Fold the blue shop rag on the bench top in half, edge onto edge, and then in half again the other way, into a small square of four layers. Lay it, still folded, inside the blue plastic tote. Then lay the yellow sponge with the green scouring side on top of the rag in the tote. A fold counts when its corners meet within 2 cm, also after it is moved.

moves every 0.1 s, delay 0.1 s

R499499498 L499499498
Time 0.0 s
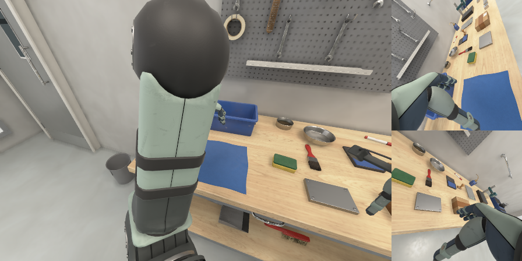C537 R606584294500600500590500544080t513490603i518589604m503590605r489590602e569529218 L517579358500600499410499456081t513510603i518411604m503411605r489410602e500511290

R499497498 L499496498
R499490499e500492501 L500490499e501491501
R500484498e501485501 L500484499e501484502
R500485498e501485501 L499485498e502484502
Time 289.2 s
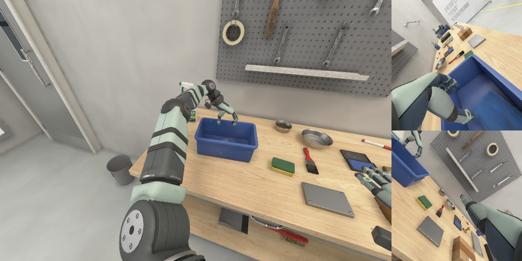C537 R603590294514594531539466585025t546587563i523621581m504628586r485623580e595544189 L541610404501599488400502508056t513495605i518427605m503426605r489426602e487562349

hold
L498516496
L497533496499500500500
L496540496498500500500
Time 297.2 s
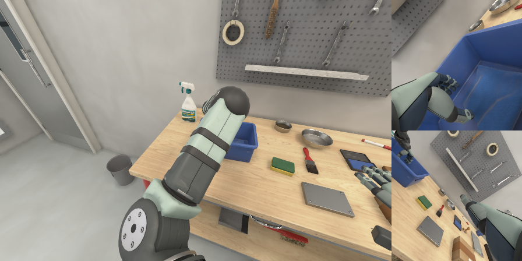C537 R603590294514594531539466585025t546587563i523621581m504628586r485623580e594544190 L541631407510599497456502410056t512495604i518427605m504426605r489426602e522545330

L500498499
L499498499
hold
L499498499
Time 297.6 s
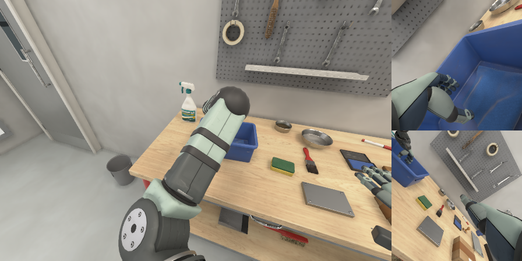C537 R603590294514594531539466585025t546587563i523621581m504628586r485623580e594544190 L542631407510599497456502410056t512495604i518427605m504426605r489426602e523545330

L501492499504505501500
L503486499508511501500
L505482499511516501500
L505481499513518502500
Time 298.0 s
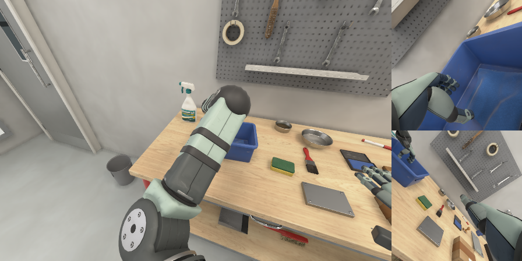C537 R603590294514594531539466585025t546587563i523621581m504628586r485623580e594544190 L543627407509599504446508416056t512495604i518427605m504426605r489426602e522544329

L505482500515520503500
L505483500516523503500
L506483500517525502500
L506483500517525502500e495506508
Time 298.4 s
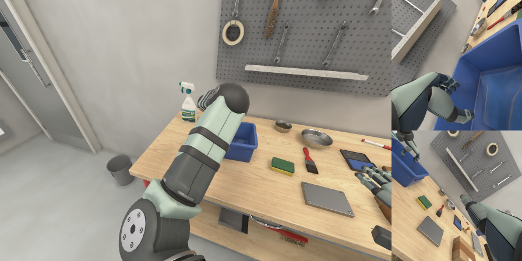C537 R603590295514594531539466585025t546587563i523621581m504628586r485623580e594544190 L545620409510597524422522442056t512495604i518427605m504426605r489426602e521543329

L506486501518526503500
L506490501519527503500
L506494501519527503500
L506498501519527503500e484516519
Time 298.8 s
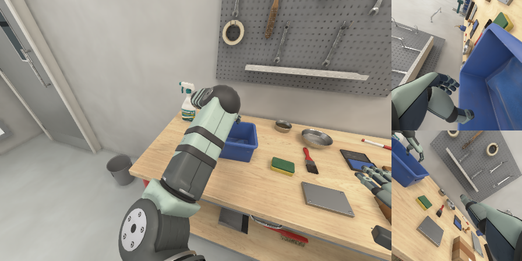C537 R603590295514594531539466585025t546587563i523621581m504628586r485623580e594544190 L549614410520588544406529484056t512495604i518427605m504426605r489426602e518546333

L505501501519527503500e476515521
L505501501518526503500e470514521
L505501501518525502500e469517519
L505503501517523502500e471523520
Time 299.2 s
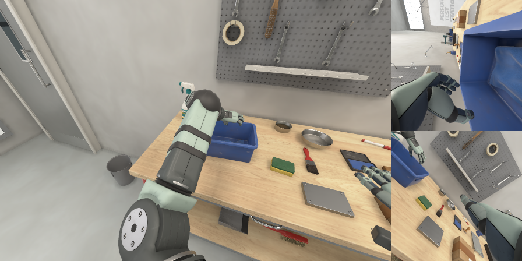C537 R603590294514594531539466585025t546587563i523621581m504628586r485623580e595544190 L552615412537575555408522531056t512495604i518427605m504426605r489426602e508552341

L505510501515521502500e475530518
L505516501514520502500e479538517
L504519501512518502500e483544513
L502518500510514502500e486545512
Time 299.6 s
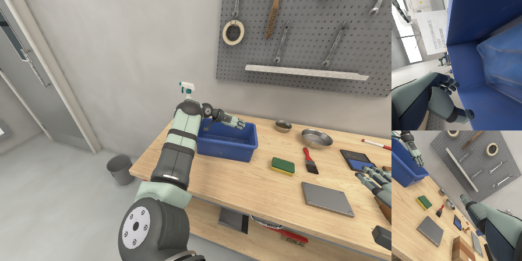C537 R603590294514594531539466585025t546587563i523621581m504628586r485623580e595544190 L555620413553564556422509562056t512495604i518427605m504426605r489426602e497564349

L499510500506508501500e491531505
hold
L500498496
hold
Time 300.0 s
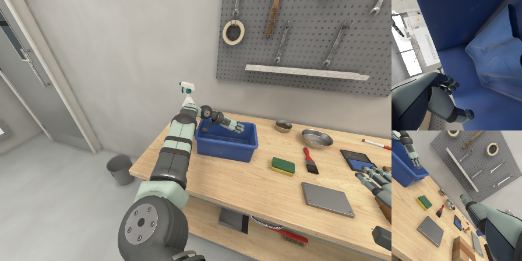C537 R603590294514594531539466585025t546587563i523621581m504628586r485623580e595544189 L555624414558560555429503571056t512495604i518427605m504426605r489426602e493576351

L500500497
L500506498
L499513498e498508500
L499515497501500500500e497507502
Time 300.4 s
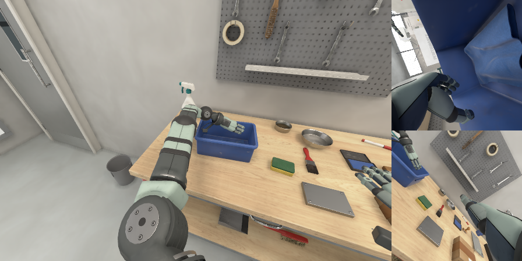C537 R603590294514594531539466585025t546587563i523621581m504628586r485623580e595544189 L556626414558561555429503570056t512495604i518427605m504426605r489426602e493577352

L499515496e497508502
L499515497
L499515498
L500509498
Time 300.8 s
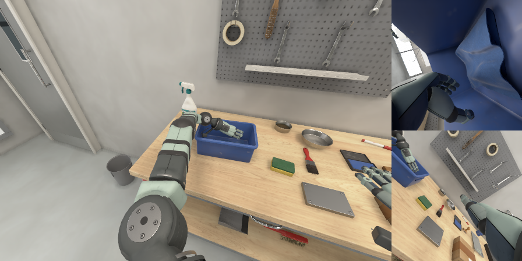C537 R603590294514594531539466585025t546587563i523621581m504628586r485623580e595544189 L556633414558560555429503571056t512495604i518427605m504426605r489426602e492581352

L499502497
hold
hold
hold
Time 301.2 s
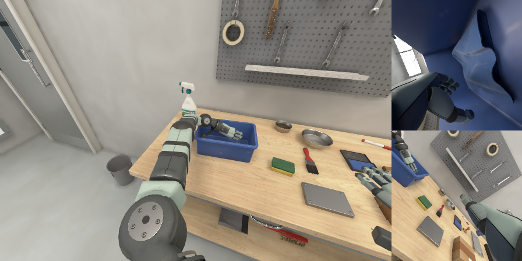C537 R603590294514594531539466585025t546587563i523621581m504628586r485623580e595544189 L555635414558560555429503571056t512495604i518427605m504426605r489426602e491583352

hold
L500498497
L500498496
hold
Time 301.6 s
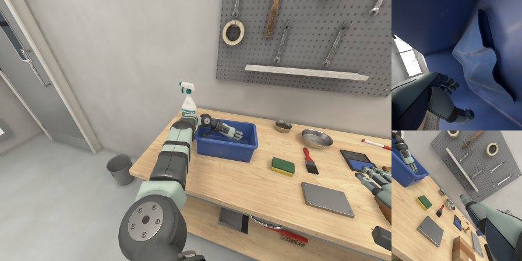C537 R603590294514594531539466585025t546587563i523621581m504628586r485623580e595544189 L556635414558560555429503571056t512495604i518427605m504426605r489426602e491583352

hold
hold
L500488496
L500477496
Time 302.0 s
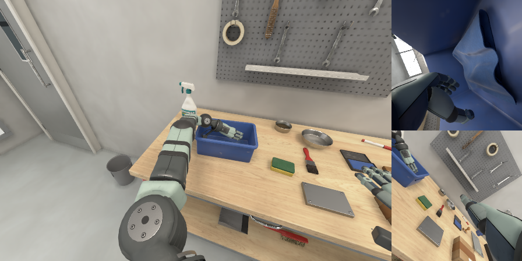C537 R603590294514594531539466585025t546587563i523621581m504628586r485623580e595544189 L556635413558560555429503571056t512495604i518427605m504426605r489426602e492582352

L499472497
L498473497499499500500t500502500i500498500m500499500r500499500
L499476495495494500500t500505500i500496500m500496500r500496500
L498478494491487500500t500504500i500496500
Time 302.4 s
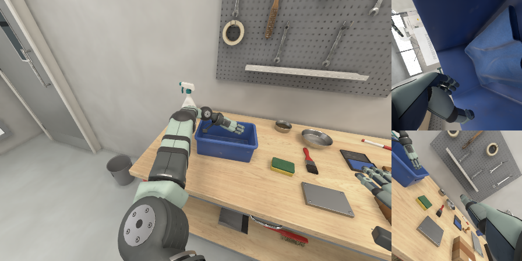C537 R603590294514594531539466585025t546587563i523621581m504628586r485623580e595544189 L555624413557561555428504569057t512495604i518426605m504426605r489426602e492573351

L497477494489482500500e503454488
L496478494487479500500m500499500e502458486
L494485493485477500500
L494491494483475500500
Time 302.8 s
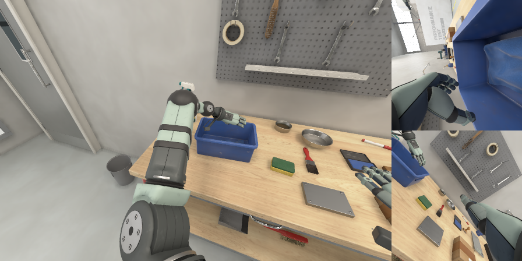C537 R603590294514594531539466585025t546587563i523621581m504628586r485623580e595544190 L554615411541571557412515545064t512498604i518423605m504422605r489422602e494553346

L495495494482473499500
L495497494481472499500
L495498494481472500500
L495498494481471500500
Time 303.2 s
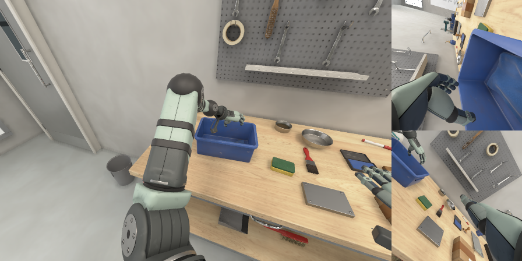C537 R603590294514594531539466585025t546587563i523621581m504628586r485623580e595544190 L551614409520586547403522500064t512499604i518423605m504422605r489422602e496540338

L494500494480470500500
L494504495480470500500
L494509496480471499500
L494512496481471499500
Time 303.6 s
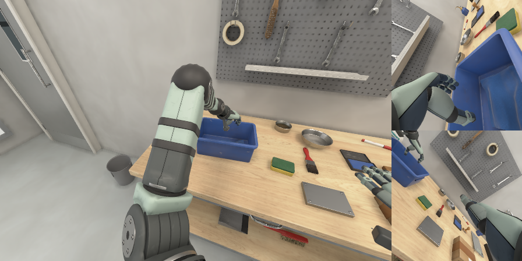C537 R603590294514594531539466585025t546587563i523621581m504628586r485623580e595544190 L548615407504596527411516457064t512499604i518423605m504422605r489422602e500534332

L493513496482473500500
L494513495483474500500
L494513496484476499500
L494513496486479499500
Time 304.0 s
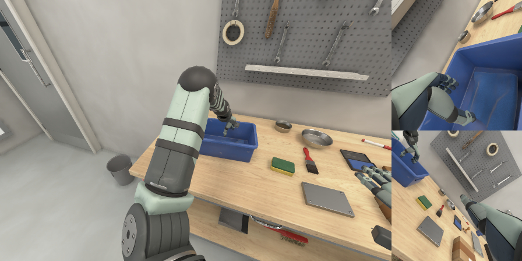C537 R603590295514594531539466585025t546587563i523621581m504628586r485623580e594544190 L545622404499600497441497419064t512499604i518423605m504422605r489422602e504535331

L494514496487481500500
L496514497490484500500
L498519498494491500500
L499523499
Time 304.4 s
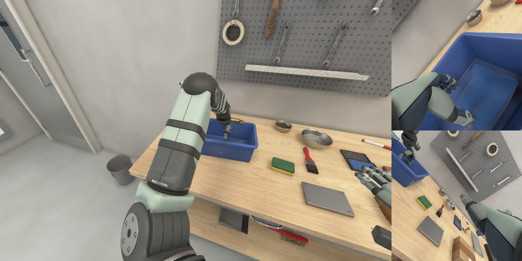C537 R603590294514594531539466585025t546587563i523621581m504628586r485623580e595544190 L544629403503598479465482408064t512499604i518423605m504422605r489422602e505539334

L499524499
L499521499
L499516498
L499512498
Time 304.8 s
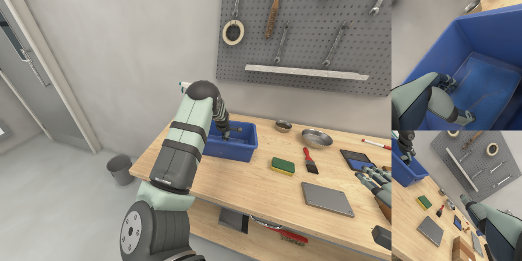C537 R603590294514594531539466585025t546587563i523621581m504628586r485623580e594544190 L543639403503598478465481408064t512499604i518423605m504422605r489422602e507544338

L500508498
L500505499
L500503501
L500500502
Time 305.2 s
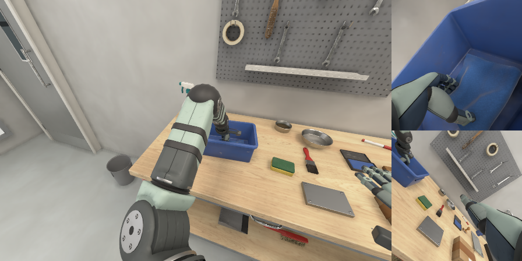C537 R603590294514594531539466585025t546587563i523621581m504628586r485623580e594544190 L543643403503598479465481408064t512499604i518423605m504422605r489422602e508547339

L501499503
L501500503501500499500r501499500
L500502501506500497500
L498503497511500496500
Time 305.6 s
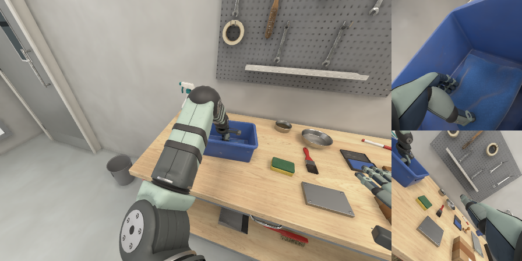C537 R603590294514594531539466585025t546587563i523621581m504628586r485623580e594544190 L544643405504598481465483408063t512499604i518423605m504423605r489422602e508549340

L498504496513500496500
L498504496512500496500
L499502497507500497500m499499500
hold
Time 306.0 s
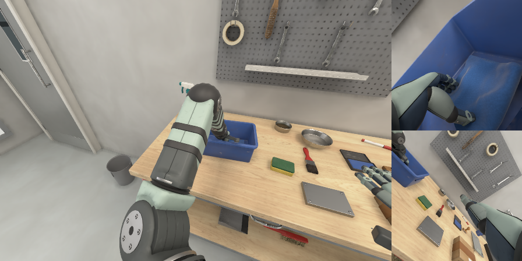C537 R603590295514594531539466585025t546587563i523621581m504628586r485623580e595544190 L544645405510599498464502407064t512499604i518423605m504422605r490422602e508547339

L499501499
hold
Lt501501500i500499500m500499500
L499501499t501502500i500498500r500499500
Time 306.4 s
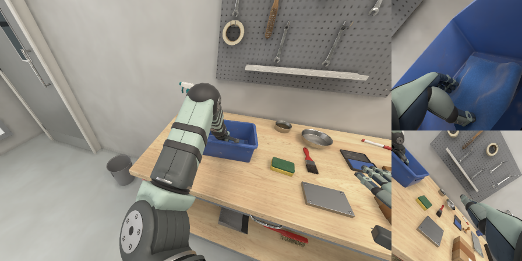C537 R603590295514594531539466585025t546587563i523621581m504628586r485623580e595544190 L544645405511599498464502407064t512499604i518423605m503422605r490422602e507546339

L499501500i500499500m501499500
L500501500t501504500i500497500m501496500r500497500
L500501501t500502500i500499500m501498500r500499500
L500501501t500505500i500496500m500494500r500496500
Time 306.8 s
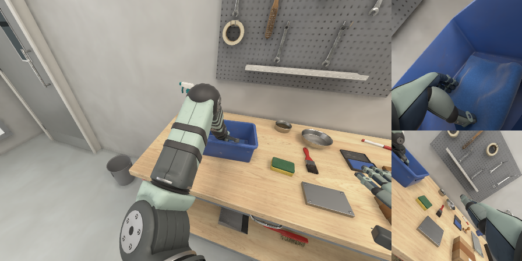C537 R603590295514594531539466585025t546587563i523621581m504628586r485623580e595544190 L544645406511599498464502407069t513502604i518420605m504420605r490420603e507547339

L500501501499500500500t500503500i500499500m500497500r500499500
L500501501t500506500i500496500m500493500r500496500
L500501501t500504500i500499500r500499500
L501501501t500507498i500496500m499490500r500495500
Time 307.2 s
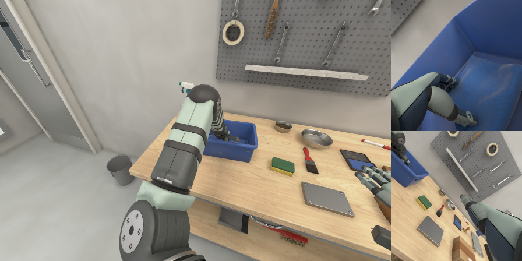C537 R603590295514594531539466585025t546587563i523621581m504628586r485623580e595544190 L544645407511599497464501407075t513505605i518417605m504418605r490417603e507548340

L501501501t500504498i500498500m499492499r500498500
L500501501t500507497i500495499m499489499r500495499
L500499500t500507497m500491499r500496499
L500492499m500492499
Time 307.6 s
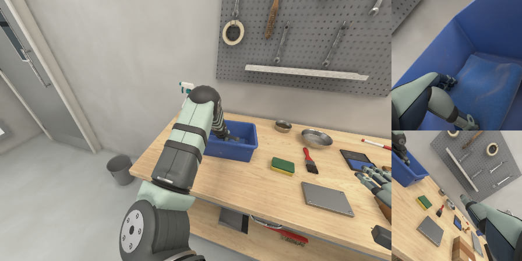C537 R603590295514594531539466585025t546587563i523621581m504628586r485623580e595544190 L545645408511599498464502407081t513511603i518413605m503409605r490413602e508548340

L499482499500501500500t500501500m500497500
L498469498501503501500t500497502m500503501
L496458498502506501500m500506501
L495452499502509501500
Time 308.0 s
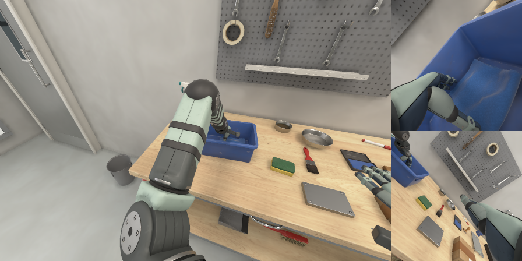C537 R603590294514594531539466585025t546587563i523621581m504628586r485623580e594544189 L544636407510600498461502408081t513513602i518411604m503406605r490411602e506544337

L493453500502510501500
L490462502503512501500
L486474504503514500500m500501500
L484484506504515499500
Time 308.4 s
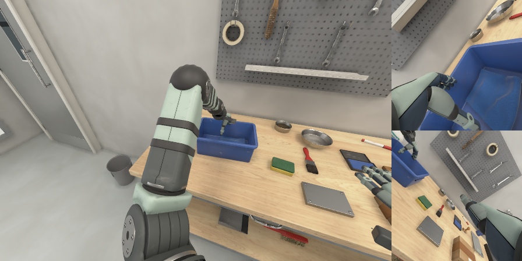C537 R603590295514594531539466585025t546587563i523621581m504628586r485623580e594544190 L541618409508600501446505416081t513511603i518411604m503410605r490410602e499534333

L482489507504516499500
L482491507504516498500
L482491507504516498500
L481491507504517499500
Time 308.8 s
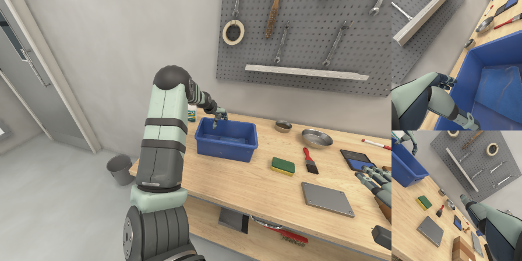C537 R603590294514594531539466585025t546587563i523621581m504628586r485623580e595544190 L533613412511599504428511432081t513511603i518411604m503410605r490410602e490535335

L481492507504517499500
L481492508504516498500
L482493507504515498500
L488495503502509499500
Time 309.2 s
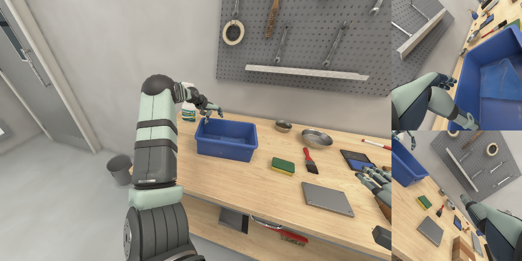C537 R603590294514594531539466585025t546587563i523621581m504628586r485623580e595544190 L525610416515599507413516453081t513511603i518411604m503410605r490410602e480542340

hold
hold
hold
hold
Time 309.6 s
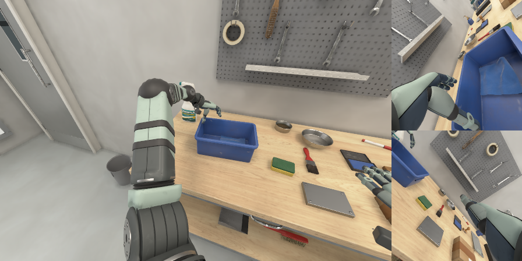C537 R603590294514594531539466585025t546587563i523621581m504628586r485623580e595544189 L524609417516599507411517458081t513511603i518411604m503410605r490410602e477545341

hold
L498500500
L499500500
hold
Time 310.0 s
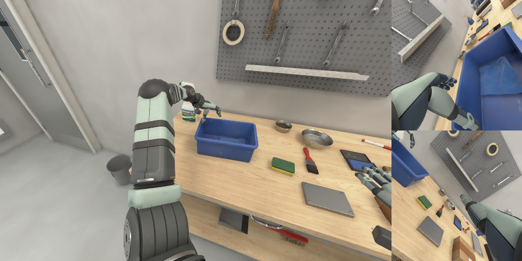C537 R603590294514594531539466585025t546587563i523621581m504628586r485623580e595544189 L523610417516599507411517458081t513511603i518411604m503410605r490410602e477545341

L499499499
L499499498
hold
L501499498503502500500t500497501i500507501m500503500r500504500
